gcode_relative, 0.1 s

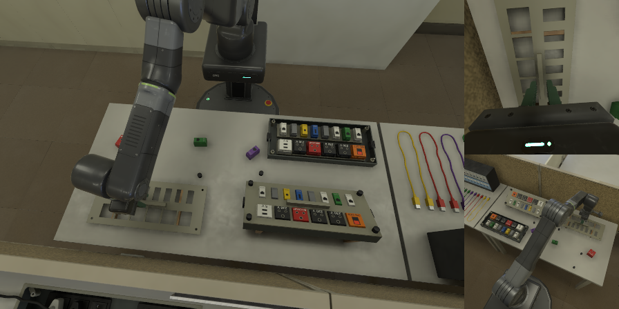R 721 -215 786, -1 0 -100, -100 -2 1, 21. Base. Camera 843 76 1430, -41 -6 -91, -10 100 -2

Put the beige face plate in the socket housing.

G91 G1 X0.1 Y-0.4 Z-0.5 A-0.2 B-0.1 C-0.1 S20.5
